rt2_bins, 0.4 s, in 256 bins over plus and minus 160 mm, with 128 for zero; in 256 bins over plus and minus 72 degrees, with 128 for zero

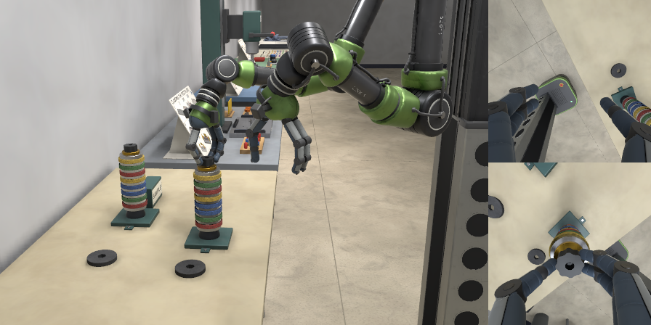R 577 44 241, -2 0 -100, -62 -79 1, 31, tips 0 -26 145, 12 22 146, -12 23 146. L 381 357 332, 0 -1 -100, 84 -55 0, 90, tips 0 54 145, 12 -53 146, -12 -53 147. Base. Camera 355 1358 631, 9 -95 -29, -100 -9 -1

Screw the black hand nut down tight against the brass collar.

0 128 128 128 128 128 119 184 128 114 132 128 138 130 128 138 130 128 128 128 128 128 128 74 128 128 128 128 128 128 128 128 128 128 128 128
